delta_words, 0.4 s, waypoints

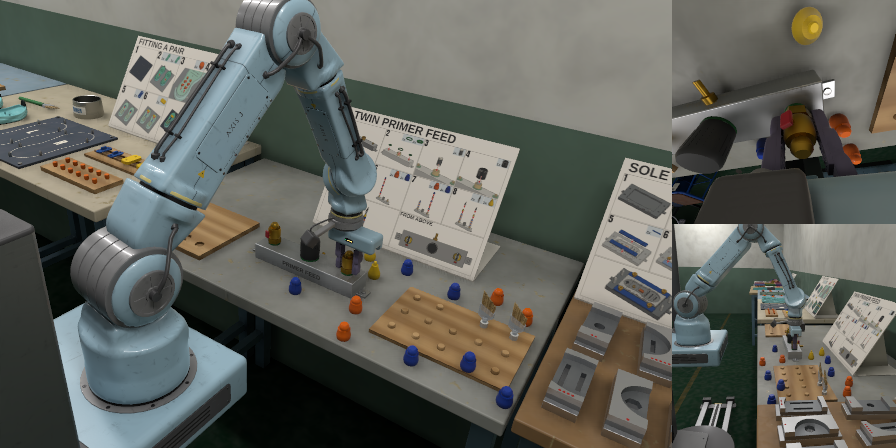R 55 606 969, 0 100 -1, 81 -1 -58, 28. Base. Camera 662, 3 47 88, 100 -7 0

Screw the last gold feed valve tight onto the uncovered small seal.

R right 5 down 1 away 4 cw 18 close 11 B500500500
